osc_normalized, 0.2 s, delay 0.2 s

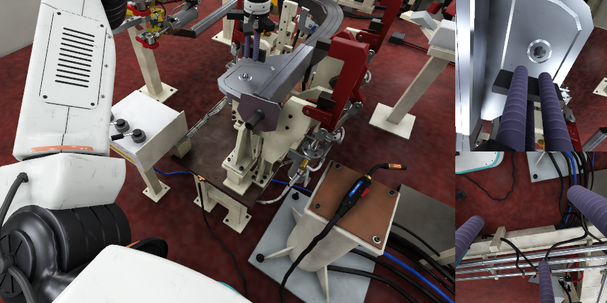R 445 -343 1103, 0 0 -100, 80 60 0, 116. L 721 368 1023, -1 0 -100, -50 87 0, 18. Camera 117 42 1436, 49 34 -80, 57 -82 0

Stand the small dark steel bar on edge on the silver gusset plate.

[0.000, 0.000, 0.000, 0.000, 0.000, 0.000, -1.00, 0.024, -0.001, -0.091, 0.000, 0.000, 0.000, 1.00]
